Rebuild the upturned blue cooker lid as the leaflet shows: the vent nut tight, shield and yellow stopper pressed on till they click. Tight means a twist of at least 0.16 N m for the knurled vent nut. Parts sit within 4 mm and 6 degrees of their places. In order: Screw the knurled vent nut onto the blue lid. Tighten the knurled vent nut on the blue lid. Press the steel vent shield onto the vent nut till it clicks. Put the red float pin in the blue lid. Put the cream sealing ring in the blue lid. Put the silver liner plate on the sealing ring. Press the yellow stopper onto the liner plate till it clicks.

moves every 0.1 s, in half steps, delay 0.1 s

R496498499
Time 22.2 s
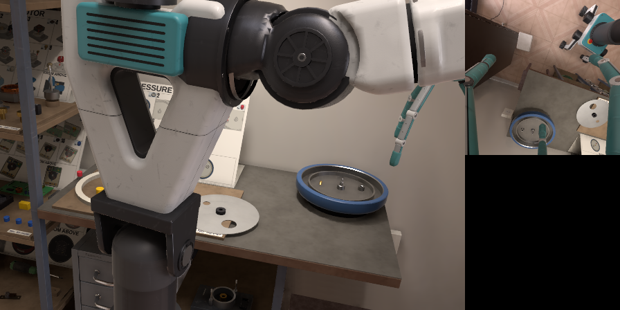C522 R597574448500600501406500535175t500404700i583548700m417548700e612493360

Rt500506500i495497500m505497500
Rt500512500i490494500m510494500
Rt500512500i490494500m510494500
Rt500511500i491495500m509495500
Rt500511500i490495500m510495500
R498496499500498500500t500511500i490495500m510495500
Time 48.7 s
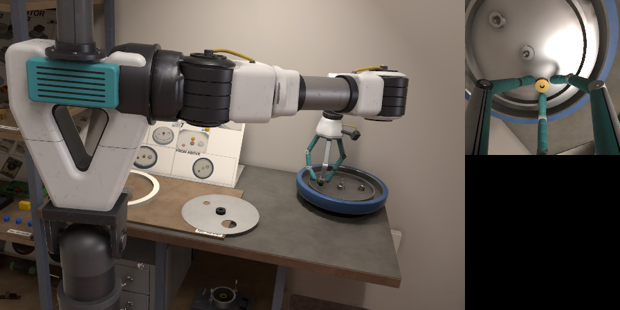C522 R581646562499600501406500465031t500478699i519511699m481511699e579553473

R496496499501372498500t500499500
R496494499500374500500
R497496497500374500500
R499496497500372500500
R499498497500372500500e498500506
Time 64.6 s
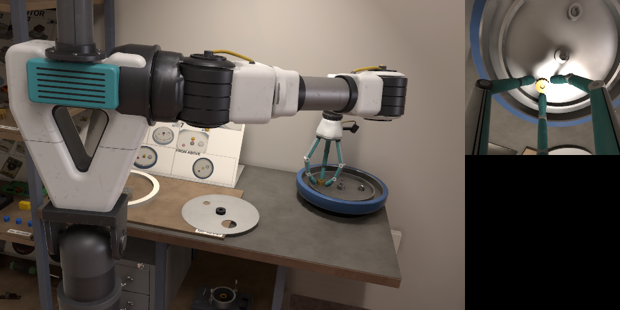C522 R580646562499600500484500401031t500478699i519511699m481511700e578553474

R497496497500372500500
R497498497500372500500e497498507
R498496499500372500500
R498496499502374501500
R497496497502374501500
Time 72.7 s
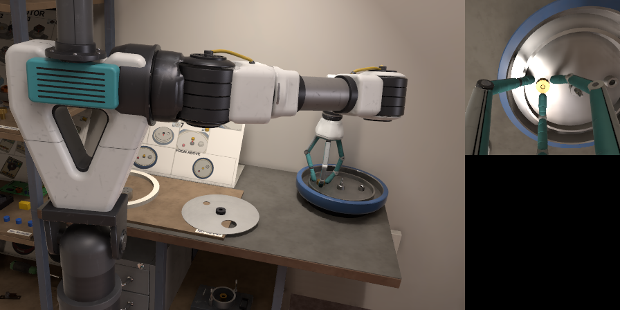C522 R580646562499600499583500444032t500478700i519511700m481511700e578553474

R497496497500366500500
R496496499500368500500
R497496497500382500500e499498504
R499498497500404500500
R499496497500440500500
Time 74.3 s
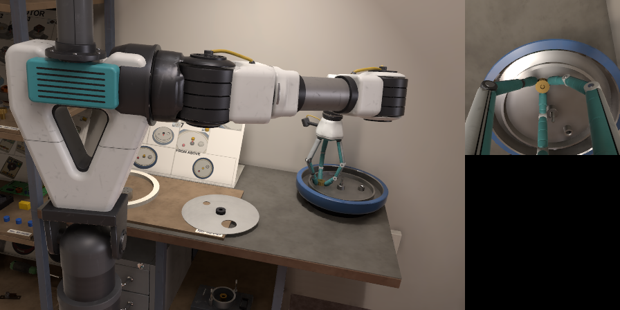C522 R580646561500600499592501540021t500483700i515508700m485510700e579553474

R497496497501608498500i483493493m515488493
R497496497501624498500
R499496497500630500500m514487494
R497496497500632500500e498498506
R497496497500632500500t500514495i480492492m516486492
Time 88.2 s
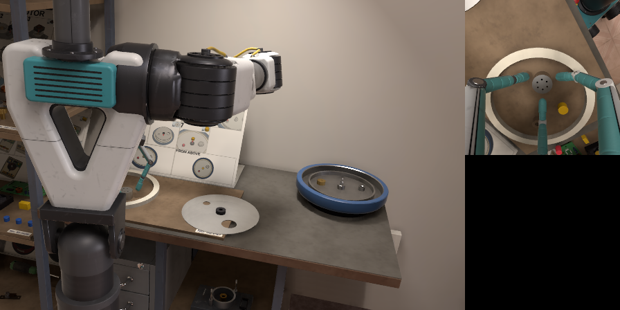C522 R436651534500600501403501475054t500467700i529517699m471517699e522558526

R498506499
hold
hold
hold
Rt500505500i496498500m504498500
hold
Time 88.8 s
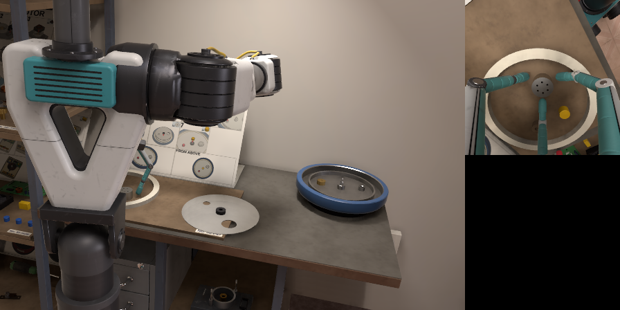C522 R436654534500600501403501475054t500467700i529517699m471517699e522559525

Rt500505500i496498500m504498500
Rt500505500i496497500m504498500
Rt500505500m504498500
Rt500505500i496498500m504497500
Rt500505500i496498500m504497500
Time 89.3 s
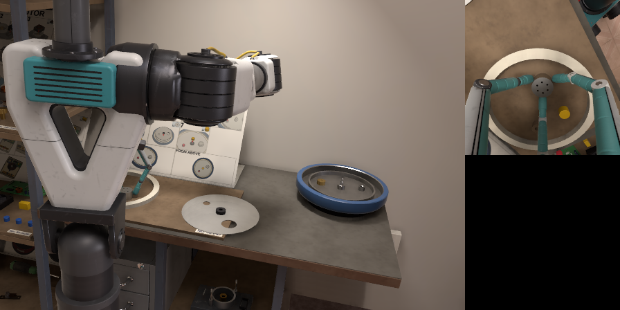C522 R436654534500600501403501475038t500476700i522513699m478513699e522559525

Rt500505500i496498500
R499494497t500503499i498498499
R499488497t500508497i490494497m510494497e504492500
R499478497t500513495i483490494m517490494e506484500
R498464499t500515495i481489493m520488493e506478500
R498452499e506474500
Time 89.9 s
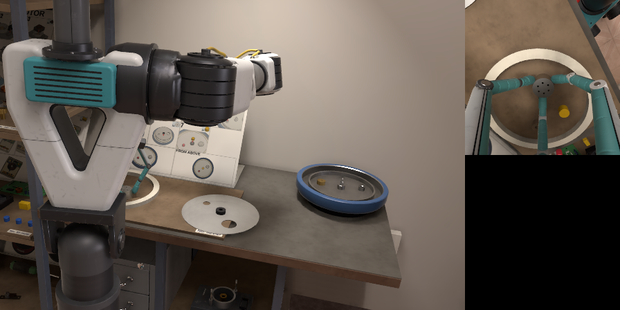C522 R436652534500600501403501475032t500479699i520512699m480512699e522558526

R496442499e509472499
R499442497e509470499
R497448497t500513496
R498464499
R498480499
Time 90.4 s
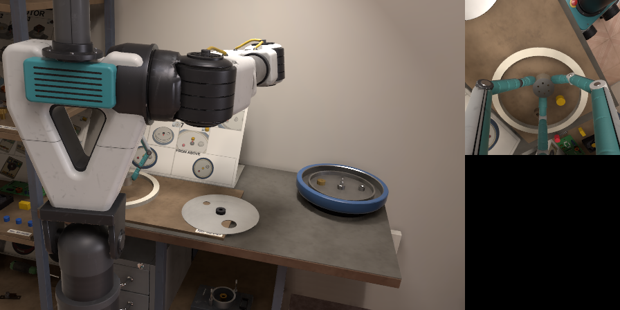C522 R436642534500600501403500475032t500480699i520512699m480512699e523552526

hold
hold
hold
R520494504
R546488508
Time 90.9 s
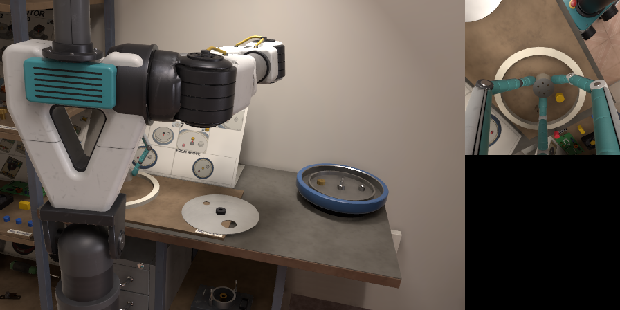C522 R436639535500600501403501475032t500480699i520512699m480512699e523551526

R582484515
R606480520
R620478524
R624476523
R626474524e603484431
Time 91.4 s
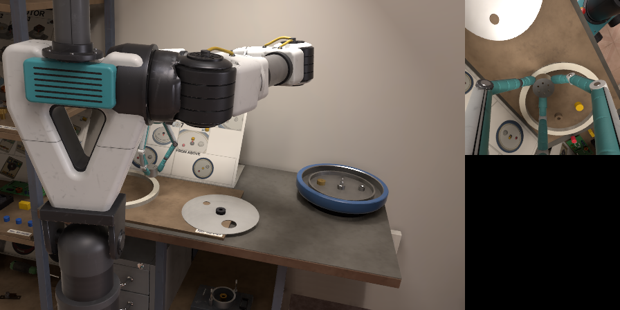C522 R457636539500600501403500475032t500480699i520512699m480512699e539549518

R628472525e599484425
R627474527e594486421
R628480525498500499500e583490421
R628486525i481490494m519488493
R628490525
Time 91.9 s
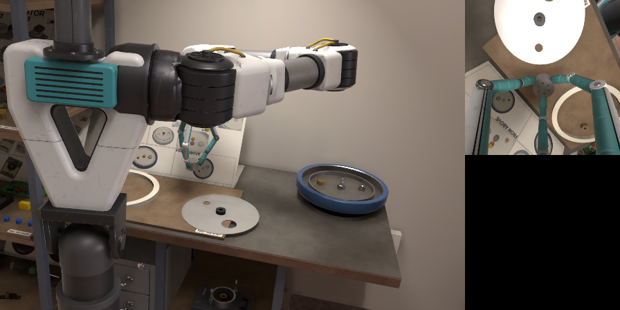C522 R485631544499600501403500475032t500480699i520512699m480512699e560546502

R628494525
R628496525
R628498525
R630498526
R630498526
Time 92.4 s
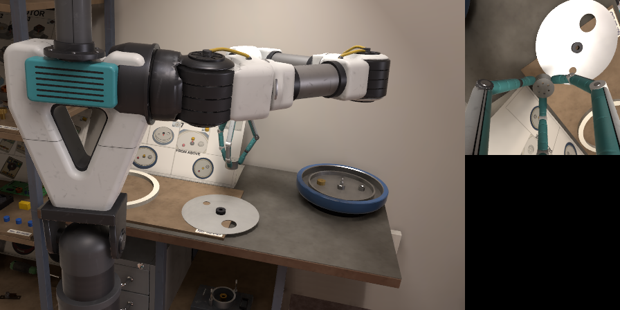C522 R514630549499600500403499475032t500480699i520512699m480512699e572547486

R630498524
R628498525e525498452
R628498525
R627498527
R625496526
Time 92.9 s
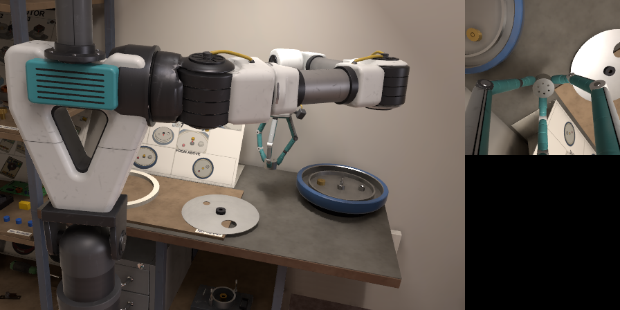C522 R540630554499600500403499475032t500480699i520512699m480512699e578547475

R625496526
R623496527
R622496524
R614496521t500512497i480490493
R594496518
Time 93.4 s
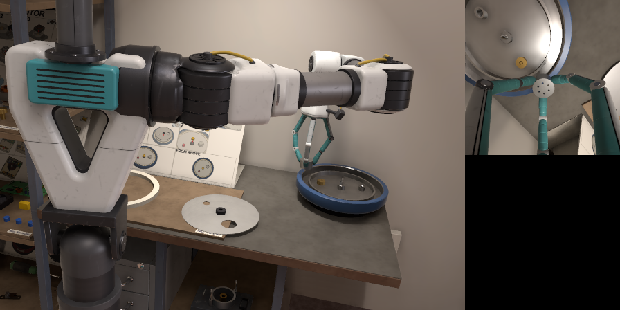C522 R570630560499600500403499475032t500480699i520512699m480512699e579548472

R568496514e494496510
R536496508
hold
R501496498
hold
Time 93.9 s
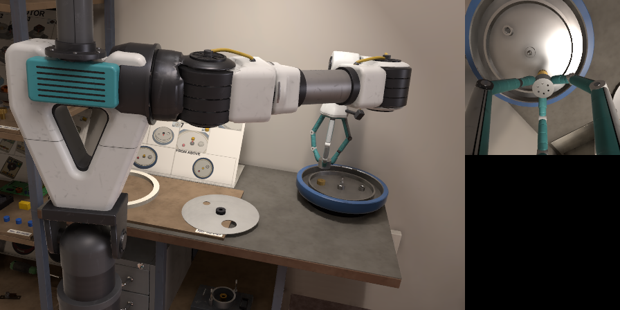C522 R582630563499600500403499475032t500479699i520512699m480512699e579547473

hold
hold
Rm520489492
hold
R497494497
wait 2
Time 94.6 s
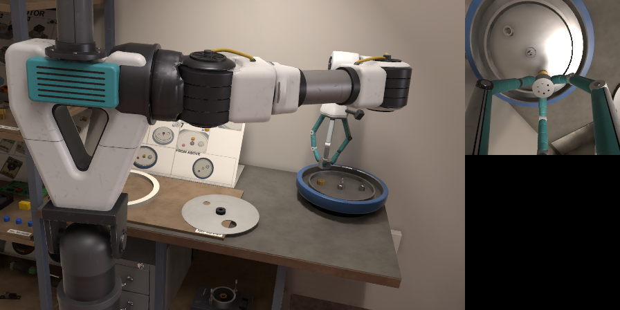C522 R582630563500600501403500475031t500479699i520512699m480512699e579547473

hold
R496518499
R496538499
R496554499
R499554497502500501500
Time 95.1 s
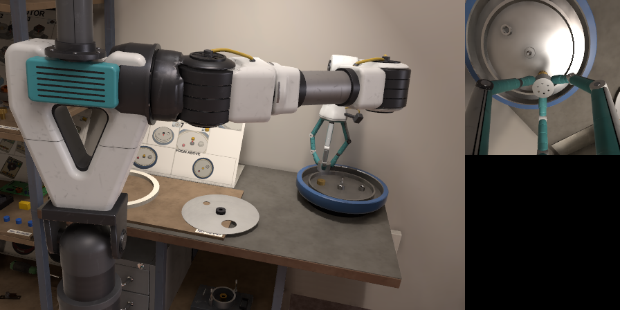C522 R582634563500600500403500475031t500479699i520512699m480512699e579548474

R499544497
R499532497
R499522497
R499518497
R497516497
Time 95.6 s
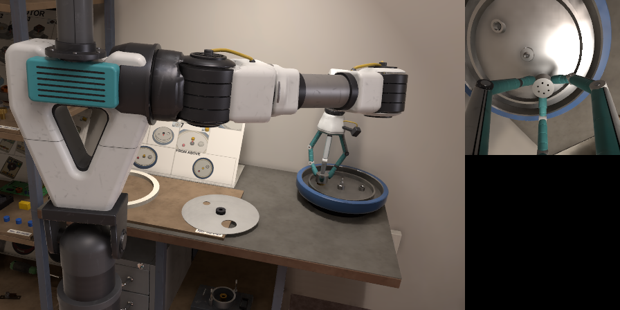C522 R582643563499600501403500475031t500479699i520512699m480512699e578551474

R497516497
hold
hold
hold
R499502497t500508498i485494496m515492495
R499498497t500506499i489496497m511494496
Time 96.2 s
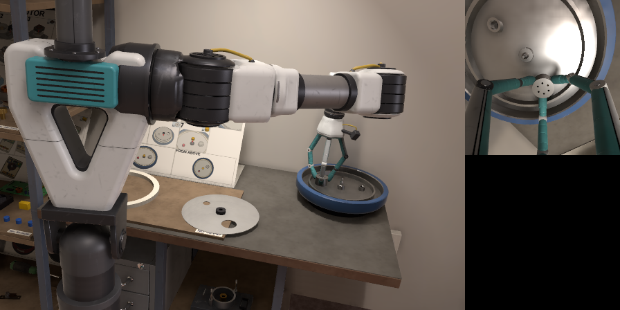C522 R582645563499600501403500475032t500479699i520512699m481512699e578552474

R499496497t500504499i491497498m509495497
R499494497t500503499i493498498m507496498
R499492497t500502500i494499499m506496499
R499490497i495499499m505497499
Rt500502500i496499499m504497499
Rt500501500i497498499m504497499
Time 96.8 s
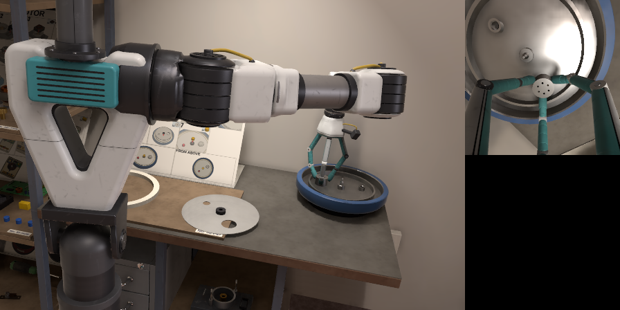C522 R582645563499600501403500475034t500478699i520513699m479513699e578552474

hold
Ri498498499m503498499
hold
Rm502499499
Rt500501500i499499500m501499500
Rt500499500i500501500m499500500
Rt500498500i501501500m499501500
Rt500497500i502501500m498501500
Rt500497500i502501500m498501500
Rt500493500i504502500m496502500
